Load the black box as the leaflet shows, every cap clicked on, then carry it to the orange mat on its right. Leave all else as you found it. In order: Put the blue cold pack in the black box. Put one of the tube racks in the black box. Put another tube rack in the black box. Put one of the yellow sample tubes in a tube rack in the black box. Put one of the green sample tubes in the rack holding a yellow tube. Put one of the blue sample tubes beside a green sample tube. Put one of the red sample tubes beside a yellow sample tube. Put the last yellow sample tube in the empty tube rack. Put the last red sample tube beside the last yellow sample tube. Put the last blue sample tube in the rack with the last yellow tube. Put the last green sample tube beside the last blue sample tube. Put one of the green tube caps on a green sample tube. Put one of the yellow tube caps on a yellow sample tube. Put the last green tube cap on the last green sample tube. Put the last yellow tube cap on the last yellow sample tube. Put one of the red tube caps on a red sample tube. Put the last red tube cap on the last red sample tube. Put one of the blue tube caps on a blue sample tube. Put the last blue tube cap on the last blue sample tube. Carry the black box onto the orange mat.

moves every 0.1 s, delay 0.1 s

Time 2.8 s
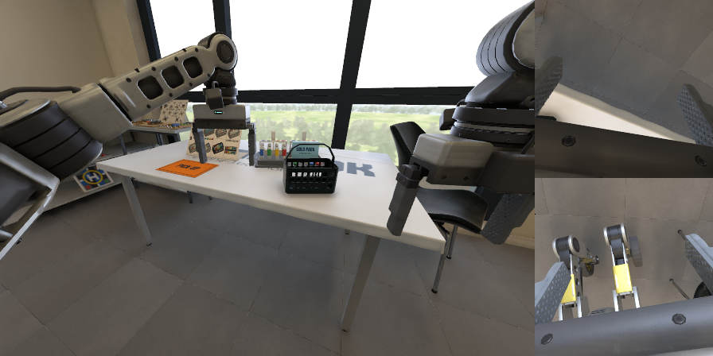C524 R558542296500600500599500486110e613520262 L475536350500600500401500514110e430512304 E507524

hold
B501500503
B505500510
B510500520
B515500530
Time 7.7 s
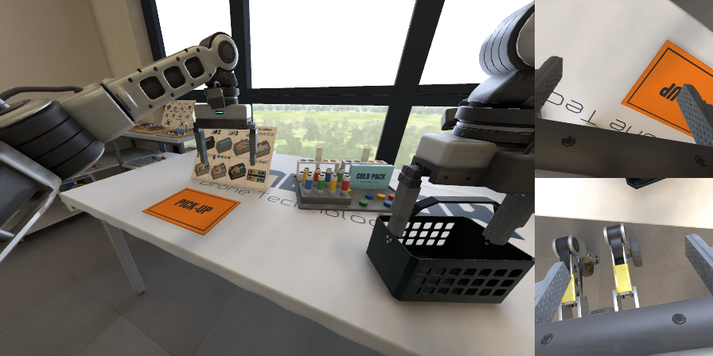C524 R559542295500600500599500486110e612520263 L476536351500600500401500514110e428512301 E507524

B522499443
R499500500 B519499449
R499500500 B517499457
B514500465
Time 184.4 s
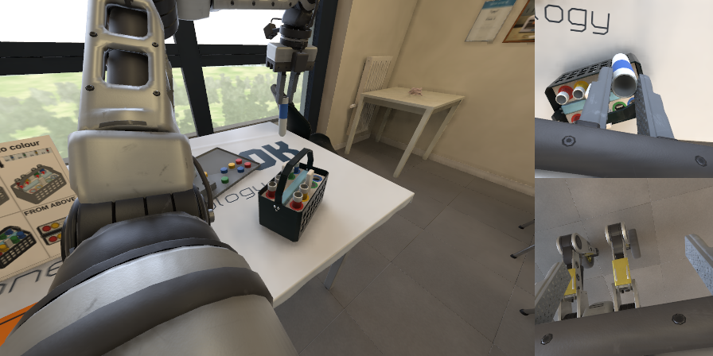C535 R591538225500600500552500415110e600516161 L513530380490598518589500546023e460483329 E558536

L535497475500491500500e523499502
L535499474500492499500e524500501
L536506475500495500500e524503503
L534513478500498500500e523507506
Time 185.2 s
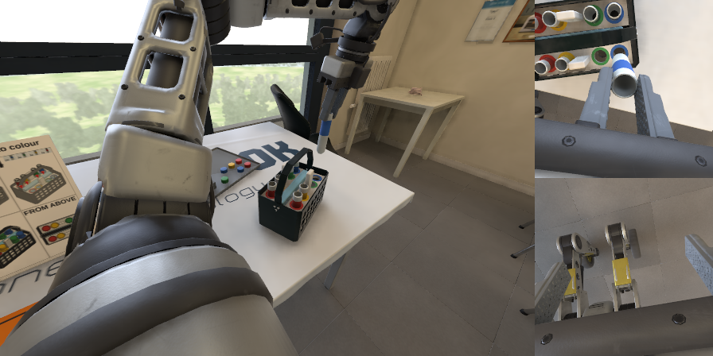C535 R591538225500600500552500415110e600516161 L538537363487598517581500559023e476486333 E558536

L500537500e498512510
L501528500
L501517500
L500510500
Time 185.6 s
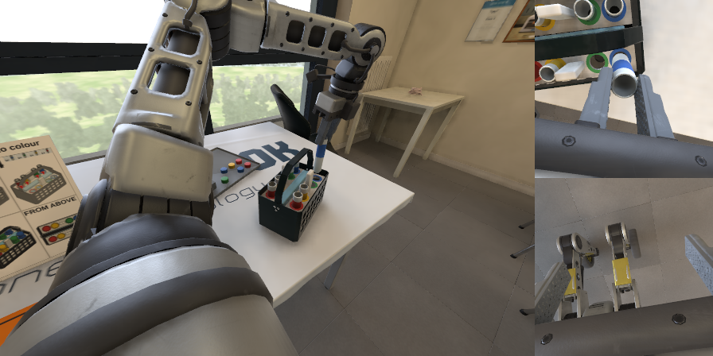C535 R591538225500600500552500415110e600516161 L538552363488598516581500559023e475491336 E558536

hold
hold
hold
L501502499
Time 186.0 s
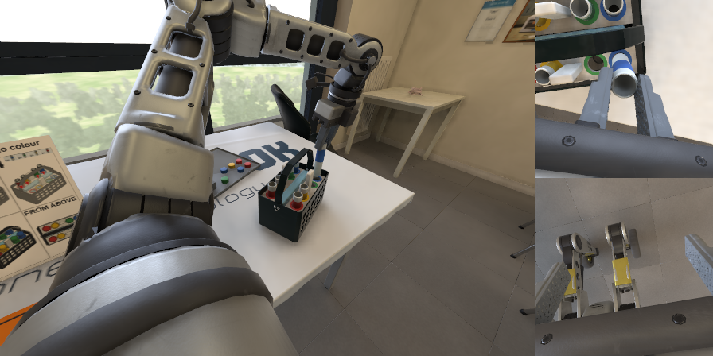C535 R591538225500600500552500415110e600516161 L538556363488598516581500559023e475491337 E558536

L501505498
L501508498
L501511499500500499500
L501513500
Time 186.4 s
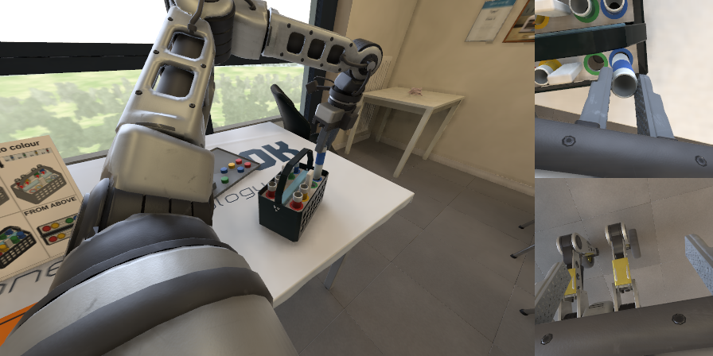C535 R591538225500600500552500415110e600516161 L538558363488598516581500559023e476492337 E558536

L501514500
L501517500
L500520500
L499523500
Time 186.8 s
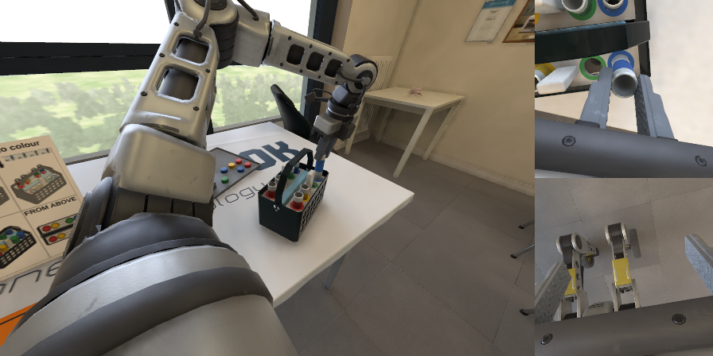C535 R591538225500600500552500415110e600516161 L539565363489598516581499559023e476493338 E558536

L500524499
L500521499
L500516500e503508504
L500510500
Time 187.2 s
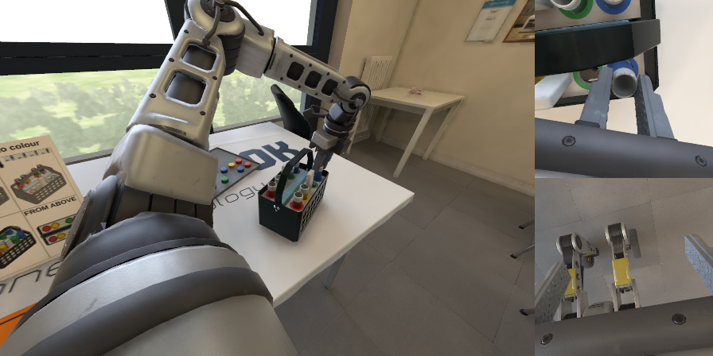C535 R591538225500600500552500415110e600516161 L539574362489598516581499559023e478496339 E558536

L500505500
hold
hold
hold
L500500500500500500514
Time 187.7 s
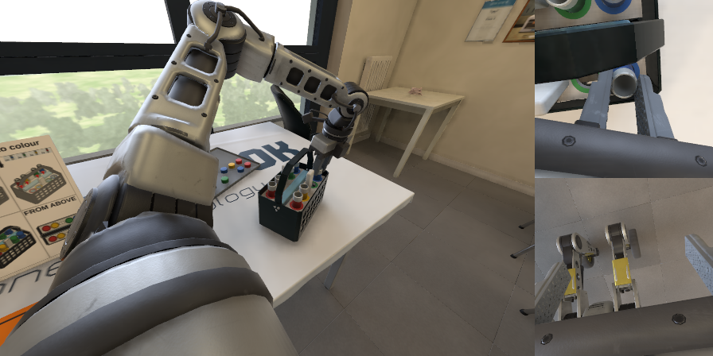C535 R591538225500600500552500415110e600516161 L539576362489598516581499559023e478497340 E558536

L500500500500500500505
hold
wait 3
L500497500
L500493500
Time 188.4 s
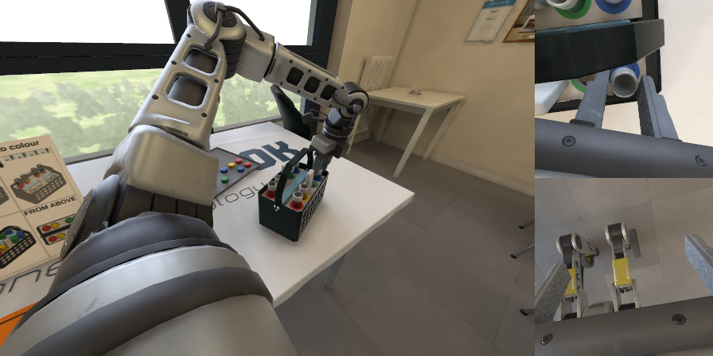C535 R591538225500600500552500415110e600516161 L539576362489598517581499559028e478497340 E558536

L500487500
L500481500
L500471500
L499463500
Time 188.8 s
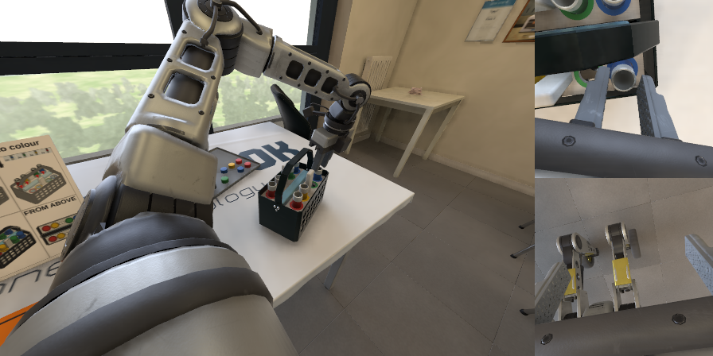C535 R591538225500600500552500415110e600516161 L538571362489598517581499559028e477496339 E558536

L500459499
L500461500500500500510e496491494
L499473500498502499500
L497486501496504499500
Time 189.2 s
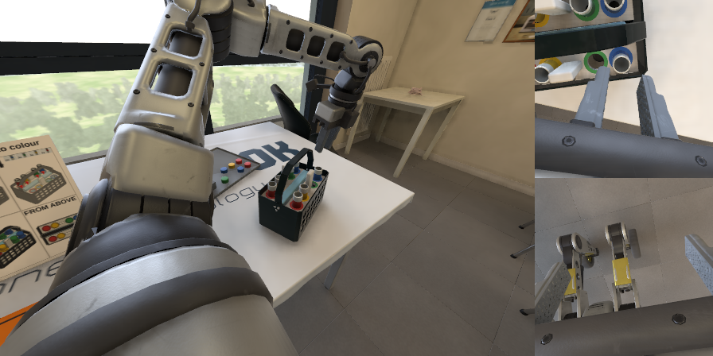C535 R591538225500600500552500415110e600516161 L538555362489598517581499559029e475491336 E558536

L490494502493507498500
L482497503491509497500
L472498506491509496500
L464498508491509496500
